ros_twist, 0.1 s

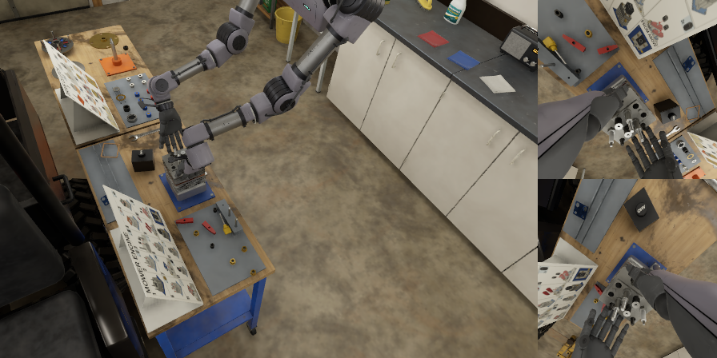R 526 -14 228, -1 97 -25, 0 -25 -97, 28, tips 55 104 75, 30 143 97, 5 150 105, -20 145 97, -44 122 85. L 526 29 226, 0 -97 -23, 1 -23 97, 29, tips 55 -104 75, 30 -143 96, 5 -152 104, -20 -145 98, -44 -122 86. Base. Camera 780 930 1256, -37 -50 -78, -86 50 9

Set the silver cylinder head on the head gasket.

right_twist: {linear: {x: 0.000, y: -0.018, z: 0.004}, angular: {x: 0.00, y: 0.00, z: 0.00}}
right_gripper: {position: 0.013}
right_thumb: {thumb_x: 0.000, thumb_y: 0.000, thumb_z: 0.000}
right_index: {index_x: 0.000, index_y: 0.000, index_z: 0.000}
right_middle: {middle_x: 0.000, middle_y: 0.010, middle_z: -0.006}
right_ring: {ring_x: 0.000, ring_y: 0.000, ring_z: 0.000}
right_little: {little_x: 0.000, little_y: 0.000, little_z: 0.000}
left_twist: {linear: {x: -0.003, y: 0.017, z: -0.003}, angular: {x: 0.00, y: 0.00, z: 0.00}}
left_gripper: {position: 0.014}
left_thumb: {thumb_x: 0.000, thumb_y: 0.000, thumb_z: 0.000}
left_index: {index_x: 0.000, index_y: 0.000, index_z: 0.000}
left_middle: {middle_x: 0.000, middle_y: -0.015, middle_z: -0.010}
left_ring: {ring_x: 0.000, ring_y: 0.000, ring_z: 0.000}
left_little: {little_x: 0.000, little_y: 0.000, little_z: 0.000}
cmd_vel: {linear: {x: 0.000, y: 0.000}, angular: {z: 0.00}}
